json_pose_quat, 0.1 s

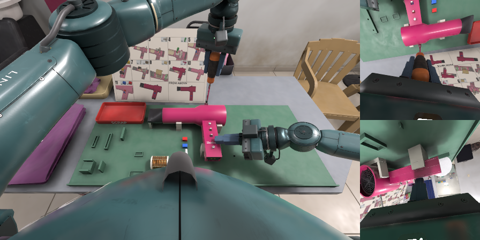R 354 -124 93, 24 86 -46, -96 27 0, 0. L 529 -104 229, 0 0 -100, 40 92 0, 29. Base. Head 0 52. Camera 104 0 509, 62 0 -78, 0 -100 0
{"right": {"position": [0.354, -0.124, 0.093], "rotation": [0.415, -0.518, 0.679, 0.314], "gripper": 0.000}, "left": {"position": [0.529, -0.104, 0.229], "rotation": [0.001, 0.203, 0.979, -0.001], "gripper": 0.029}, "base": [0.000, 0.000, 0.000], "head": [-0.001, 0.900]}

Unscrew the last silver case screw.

{"right": {"position": [0.354, -0.125, 0.090], "rotation": [0.412, -0.518, 0.681, 0.313]}, "left": {"position": [0.529, -0.104, 0.227], "rotation": [0.001, -0.058, 0.998, 0.000], "gripper": 0.000}}
